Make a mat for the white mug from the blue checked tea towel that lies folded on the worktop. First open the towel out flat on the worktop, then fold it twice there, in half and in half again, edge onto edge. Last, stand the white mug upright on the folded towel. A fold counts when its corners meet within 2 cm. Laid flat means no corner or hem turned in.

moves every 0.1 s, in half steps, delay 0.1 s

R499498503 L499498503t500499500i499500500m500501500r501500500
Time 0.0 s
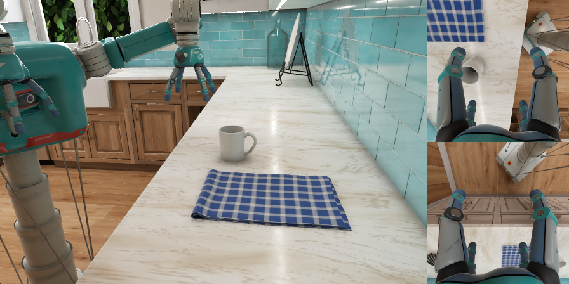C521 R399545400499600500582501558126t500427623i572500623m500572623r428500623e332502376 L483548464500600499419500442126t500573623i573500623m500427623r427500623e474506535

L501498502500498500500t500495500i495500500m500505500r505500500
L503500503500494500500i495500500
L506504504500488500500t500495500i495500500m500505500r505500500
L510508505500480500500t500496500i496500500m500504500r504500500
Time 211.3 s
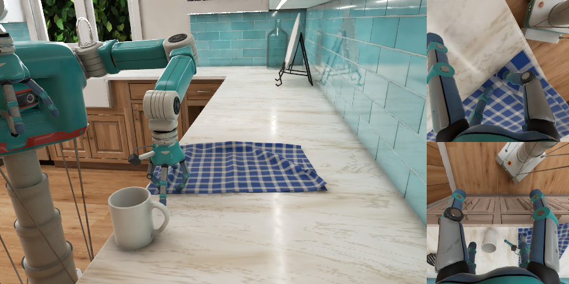C521 R399546400499600500582501558126t500427623i572500623m500572623r428500623e332502376 L469599424500600501400500503027t500520623i596500608m500480623r405500610e476523492

L492500503t500507501m500493501
L492500503t500508501m500492501
L492500503t500509501m500492501
L492500503t500509500m500491500
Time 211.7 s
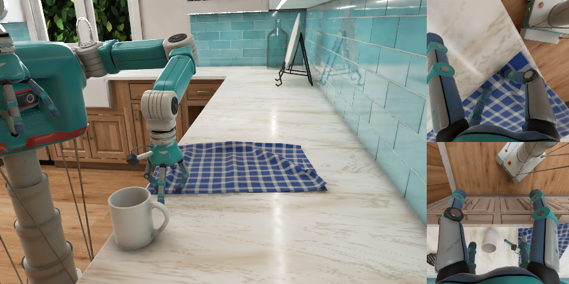C521 R399546400499600500582501558126t500427623i572500623m500572623r428500623e332502376 L468599424500600501400500503035t500524623i596500608m500476623r405500610e476523492

L492500503t500509500m500490500
L494500502t500508500m500490500
L494500502t500508500m500489501
L492500503m500490501
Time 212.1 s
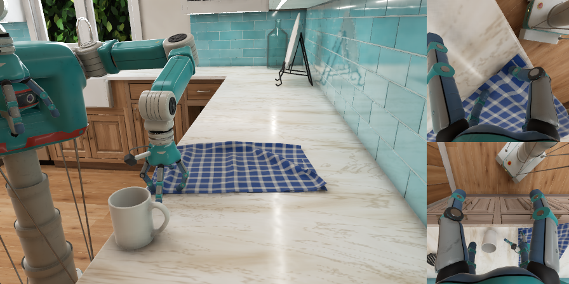C521 R399546400499600500582501558126t500427623i572500623m500572623r428500623e332502376 L467599424500600501400500503053t500534623i596500608m500468622r405500610e476523492

L492500503m500494501
L494500502t500499501m500499501
L494500502t500499500m500502500
L492500503m500501500
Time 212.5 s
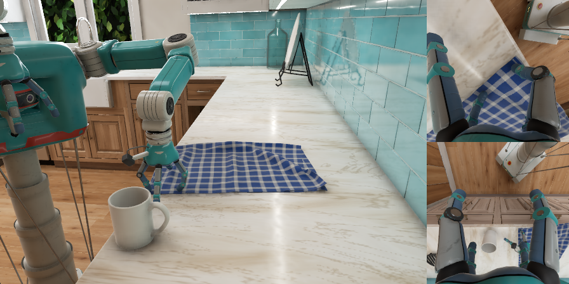C521 R399546400499600500582501558126t500427623i572500623m500572623r428500623e332502376 L466599424500600500400500503062t500538623i596500608m500463622r405500610e475523492

L492500503t500501500m500500501
L494500502m500498501
hold
Lt500502501
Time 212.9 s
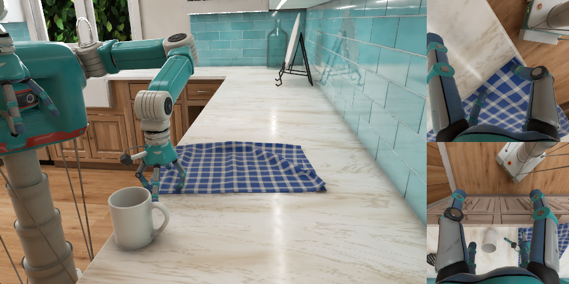C521 R399546400499600500582501558126t500427623i572500623m500572623r428500623e332502376 L465599424500600500400500503062t500537623i596500608m500462623r405500610e475523492

hold
Lm500498501
hold
L499496503t500502500
L501472502t500502500
L508446506t500496500m500504500
L533432523m500506500
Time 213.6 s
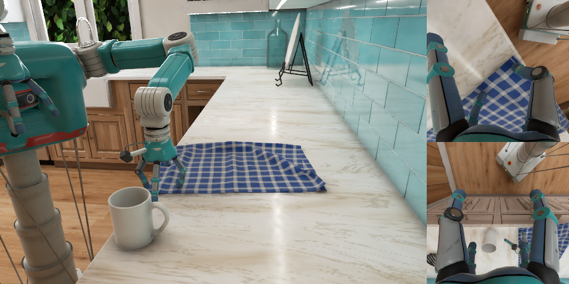C521 R399546400499600500582501558126t500427623i572500623m500572623r428500623e332502376 L465595424500600501400500503065t500539623i596500608m500461624r405500610e475522492

L560434539t500495500
L576444550t500494500m500506500
L584456554t500494500m500506500
L588466554499500498500t500494500m500506500e504482549
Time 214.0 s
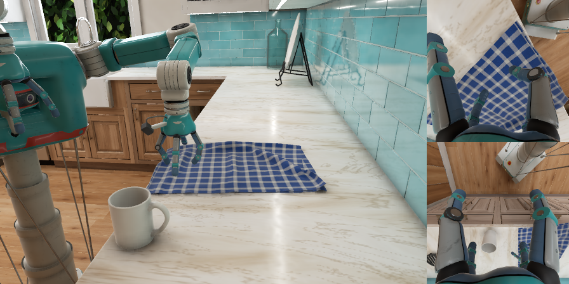C521 R399546400499600500582501558126t500427623i572500623m500572623r428500623e332502376 L479582433500600500400500503051t500532623i596500608m500467624r405500610e477515502

L589474556499502496500t500494500m500506500
L588482559500502494500t500494500m500506500
L588490561499502492500t500494500m500506500
L589498563498502488500t500494500m500506500
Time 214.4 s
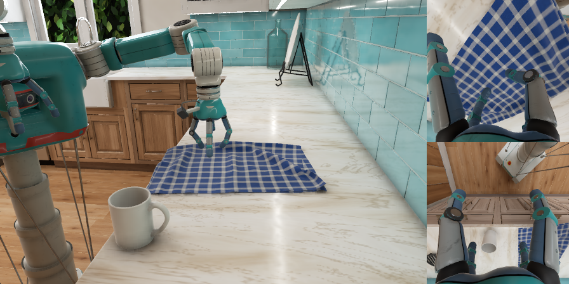C521 R399546400499600500582501558126t500427623i572500623m500572623r428500623e332502376 L499578445503600500400503504037t500525623i596500608m500474624r405500610e478513513

L589504563497502486500t500494500m500506500
L588508561497504486500t500494500m500506500
L588508561499504485500t500494500m500506500
L588508561499502485500t500494500m500506500
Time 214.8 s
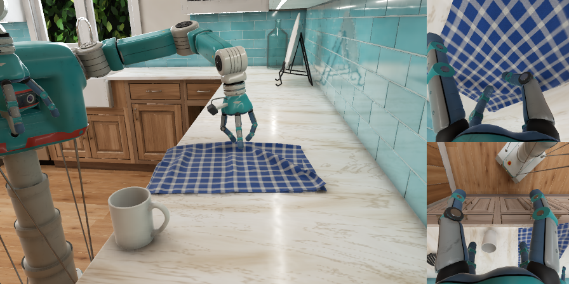C521 R399545400499600500582501558126t500427623i572500623m500572623r428500623e332502376 L519579459513599498401513506023t500517623i596500608m500481624r405500610e478514522

L586508561497502486500t500494500m500506500e499504517
L586508561497504486500t500494499m500507499
L588508561497504486500t500494499m500507499
L588510561499502485500t500495500m500506499
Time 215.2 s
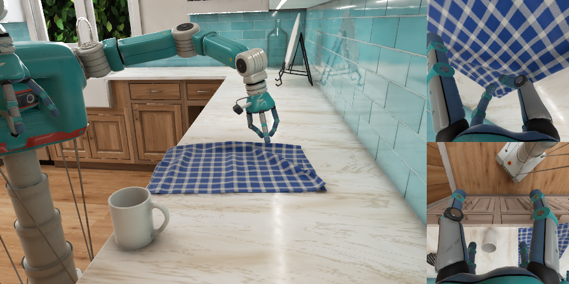C521 R399545400499600500582501558126t500427623i572500623m500572623r428500623e332502376 L540582472523597496403523508009t500510623i596500608m500488624r405500610e478516525

L586510559499502485500t500496500m500505500
L581508557500504487500t500496500m500505500
L572506551498504488500t500496500m500505500
L550504536499502492500t500495498i499500501m500508496r499500499
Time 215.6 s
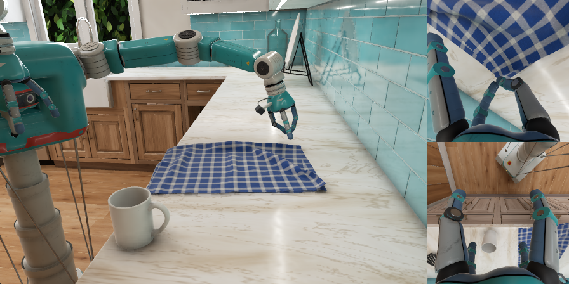C521 R399546400499600500582501558126t500427623i572500623m500572623r428500623e332502376 L559584485532595495406532510000t500505623i596500608m500493624r405500610e479522523

L531500521500500494500t500486491i497500503m500521486r501500501
L512498511t500491495i495500504m500514492r507500506
Lt500496498i494500505m500506497r507500506
Lt500497498i495500504m500505497r505500504
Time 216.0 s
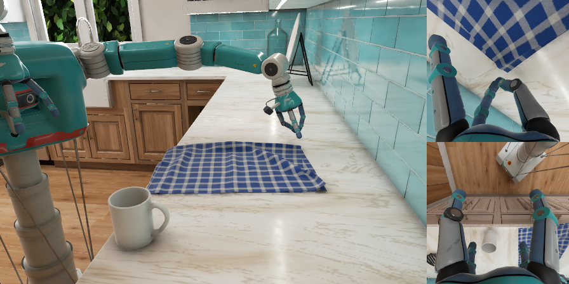C521 R399546400499600500582501558126t500427623i572500623m500572623r428500623e332502376 L565585489535593494407535510000t500504623i593500612m500495623r408500612e480526520

Lt500497498i495500503r501500501
L499500498i497500502r499500499
L499512492i498500501m500505497r498500498
L499526484t500497498i498500501
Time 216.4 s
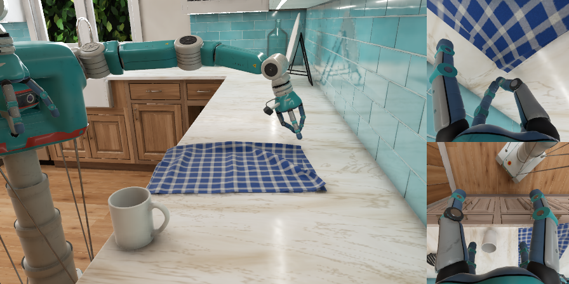C521 R399546400499600500582501558126t500427623i572500623m500572623r428500623e332502376 L565586488535593494407536510000t500504623i588500615m500494623r412500615e480526519

L498534482
L499538484
L502532495
L504522507499500498500t500497498i501500500
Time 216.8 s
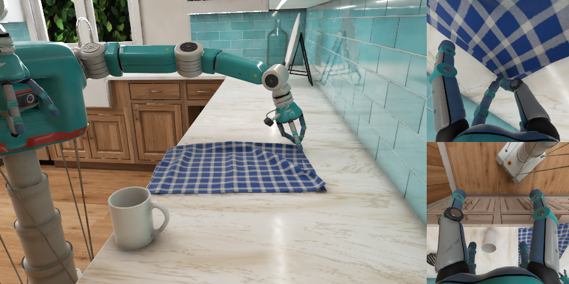C521 R399546400499600500582501558126t500427623i572500623m500572623r428500623e332502376 L565594485535594494407535510000t500504623i586500616m500494623r414500616e480531515

L506514517
L505512521m500504497
L505512521m500505497
L506510519t500489493i501500499m500516489
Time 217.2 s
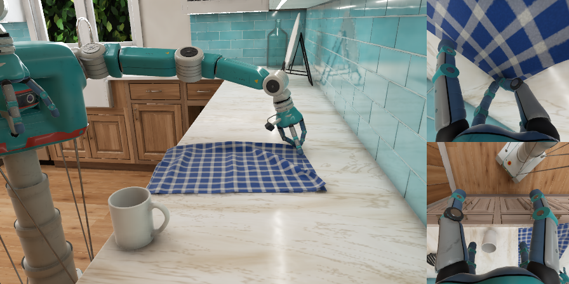C521 R399546400499600500582501558126t500427623i572500623m500572623r428500623e332502376 L566598488536593494407536510000t500504623i587500616m500494623r414500616e480534514

L504504511499500498500t500481487i499500500m500527479r497500498
Lt500478484i497500502m500531474r499500499
Li494500503r501500500
Li494500503m500531474r502500501
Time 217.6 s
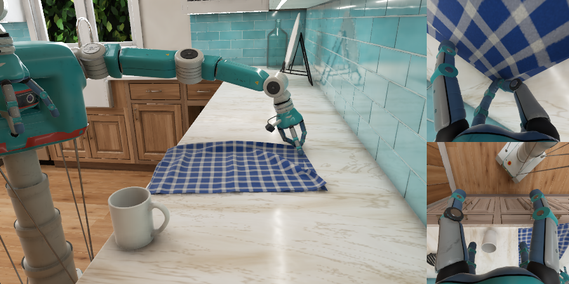C521 R399546400499600500582501558126t500427623i572500623m500572623r428500623e332502376 L567599490536593494408537510000t500502621i585500617m500495622r413500616e479536514

Li494500503r505500503
L500498506i495500503m500532473r506500503
L503500527499496498500i496500502r506500503
L506500549500494494500i496500502r505500503
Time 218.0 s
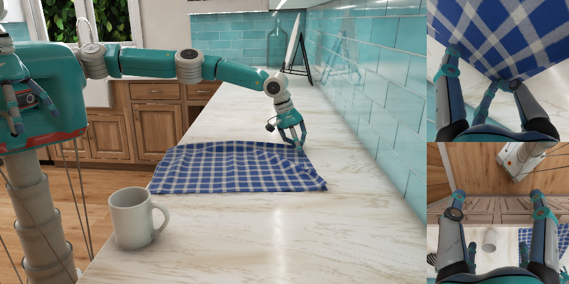C521 R399546400499600500582501558126t500427623i572500623m500572623r428500623e332502376 L567599491537593494408537510000t500501621i578500620m500494623r419500619e479536514

L507500563499492492500r505500502
L506500572498490494500r504500502
L504500575499490498500
L502498573500488500500
